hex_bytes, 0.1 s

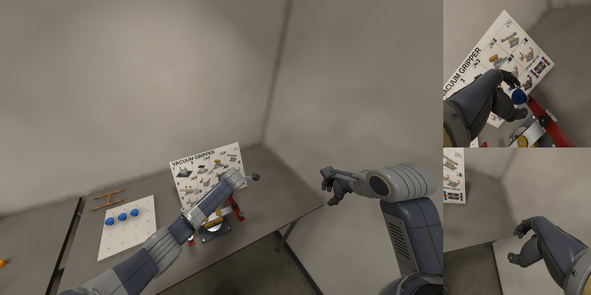R 365 436 298, 0 100 0, 33 0 94, 44, tips 15 18 124, 24 76 125, 6 76 125, -10 40 66, -22 39 59. L 39 627 469, 0 100 0, 15 0 -99, 57, tips 15 -11 124, 24 -82 126, 6 -84 125, -10 -40 62, -22 -40 55. Base. Camera 802, 0 61 79, 100 0 0

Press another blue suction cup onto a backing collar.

8008008008008008008A28008008008008008008008008008008008008008008008018037B680080080068B800800800800800800800800800800800800800800800800800800
